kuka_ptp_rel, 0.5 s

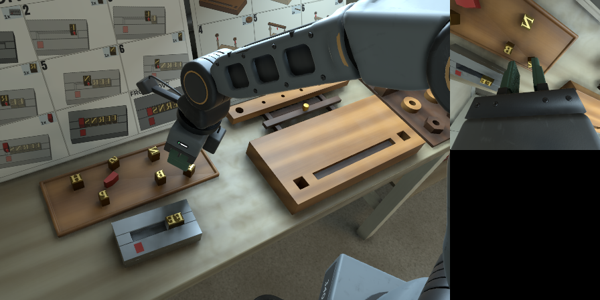R joints 18 23 112 6 37 -24, 493 -126 850, 17 1 -98, 4 -100 -1, 25. Torso joints 405. Camera 332 273 1389, 14 -63 -76, -91 -39 15

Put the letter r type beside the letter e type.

PTP_REL {A1 0.81, A2 2.33, A3 -0.42, A4 -0.94, A5 -2.14, A6 3.18}
